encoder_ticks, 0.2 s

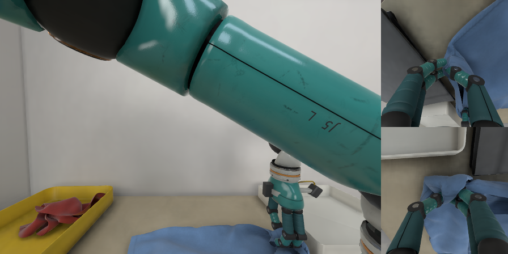R joints 83 54 -88 84 89 -67 -132, 517 -221 46, 3 0 -100, -100 0 -3, 0, tips 0 -3 145, 12 12 147, -12 11 147. L joints 110 -4 -104 76 -81 52 160, 320 -217 46, 5 -13 -99, 50 86 -9, 0, tips 0 8 145, 12 -4 145, -12 -2 146. Torso joints 483. Base. Head 0 3. Camera 199 0 327, 100 0 -5, 0 -100 0
2988,2657,1042,3008,3057,1283,550,0,0,-3,145,12,12,147,-12,11,147,3295,2006,867,2910,1124,2637,3864,0,0,8,145,12,-4,145,-12,-2,146,483,0,0,2048,2047,2080

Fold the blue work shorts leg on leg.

2977,2647,1041,2982,3063,1281,530,0,0,25,127,12,-13,135,-12,-14,135,3280,1985,862,2877,1123,2635,3852,0,0,-20,127,12,17,134,-12,18,134,483,0,0,2048,2047,2081
